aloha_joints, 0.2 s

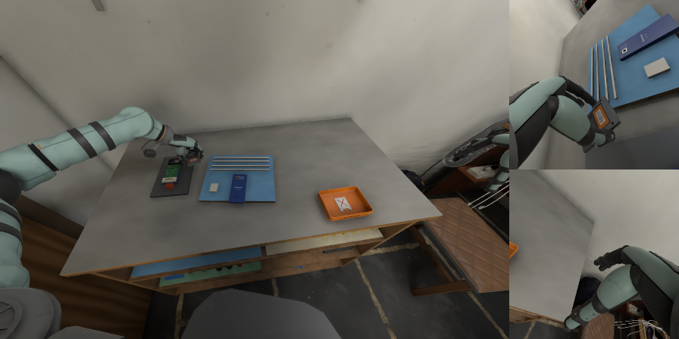R joints 56 113 -47 114 -102 58 -167, 460 -428 218, 0 0 -100, 100 0 0, 81, tips 13 -10 103, 18 89 104, 3 90 105. L joints 59 76 -55 90 125 -61 -22, 542 305 74, 1 0 -100, -56 83 0, 28, tips 13 -11 104, 13 -66 105, 5 -37 53. Torso joints 237. Base. Head 8 41. Camera 145 13 509, 65 11 -75, 15 -99 -2
[1.036, 1.321, -0.961, 1.565, 2.173, -1.056, -0.378, 0.34, 0.013, -0.011, 0.104, 0.013, -0.066, 0.105, 0.005, -0.037, 0.053, 0.982, 1.977, -0.825, 1.997, -1.780, 1.009, -2.917, 1.00, 0.013, -0.010, 0.103, 0.018, 0.089, 0.104, 0.003, 0.090, 0.105, 0.237, 0.000, 0.000, 0.000, 0.148, 0.718]

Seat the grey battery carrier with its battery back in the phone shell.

[0.966, 1.358, -0.895, 1.490, 2.377, -1.214, -0.633, 0.16, 0.013, -0.028, 0.102, 0.014, -0.050, 0.102, 0.005, -0.037, 0.053, 0.982, 1.976, -0.825, 1.997, -1.781, 1.010, -2.917, 1.00, 0.013, -0.010, 0.103, 0.018, 0.089, 0.104, 0.003, 0.090, 0.105, 0.237, 0.000, 0.000, 0.000, 0.147, 0.718]
